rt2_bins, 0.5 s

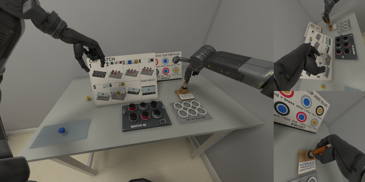R 726 -124 116, 5 -5 -100, 99 -10 5, 13, tips 15 31 124, 24 59 125, 6 60 125, -10 43 56, -22 42 51. L 439 301 302, 0 -1 -100, -82 57 0, 28, tips 15 -17 124, 15 -77 126, 6 -43 74, -10 -40 66, -21 -39 60. Base. Camera 157 28 460, 72 25 -65, 29 -96 -4

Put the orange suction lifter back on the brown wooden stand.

0 128 129 101 128 128 128 255 128 128 128 128 128 128 128 128 128 128 128 128 128 128 128 128 128 128 128 128 128 180 128 128 128 128 128 128 128 128 128 128 128 128 128 128 128 128 128 128
